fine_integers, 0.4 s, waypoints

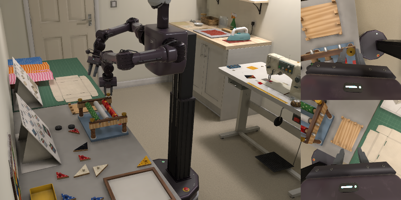R 417 -375 213, 37 21 -91, 50 -87 0, 42. L 370 -142 149, -6 -25 -97, -97 25 0, 27. Base. Camera 934 1789 997, -37 -83 -41, -91 40 1
41688,-37485,21309,-28641,-7661,-6362,4224,37030,-14216,14908,17898,-23178,2346,2664,0,0,0

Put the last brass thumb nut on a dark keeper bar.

41713,-37504,21293,-28647,-7661,-6352,4224,37082,-14124,14396,17903,-23179,2318,4164,6,12,1
